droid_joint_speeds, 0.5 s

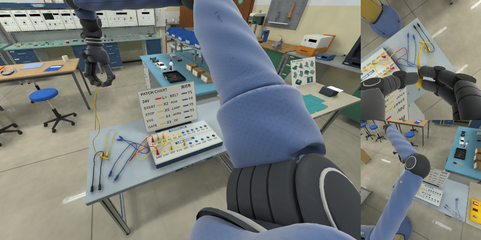R joints 125 32 -123 79 -79 42 104, 870 -261 439, -8 19 -98, 88 48 2, 2, tips 0 -15 159, 15 6 160, -15 12 162. Torso joints 729. Base. Head -44 38. Camera 120 -67 757, 56 -55 -62, -70 -71 0

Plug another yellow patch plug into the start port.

[-0.26, 0.63, 0.35, 0.45, 0.33, -0.09, 0.85, 1.00, 0.000, 0.000, 0.000, 0.000, 0.000, 0.000, 0.000, 0.000, 0.000, 0.001, 0.000, 0.000, 0.002, 0.00, 0.00]
